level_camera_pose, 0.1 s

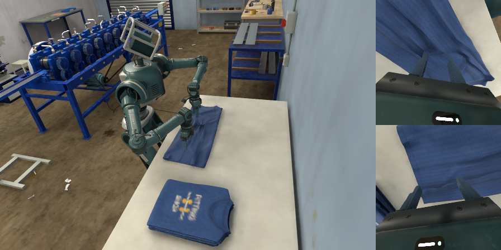R -66 923 1108, -2 100 0, 27 1 96, 86. L -10 924 1425, 0 100 -1, -32 1 95, 49. Base. Camera 1817, -4 58 81, 100 7 0
R484731527498600500527501596086 L497731606500600499468501595049 B500500500

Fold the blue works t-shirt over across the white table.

R479730526495600501527501596083 L502731604500600499477501597049
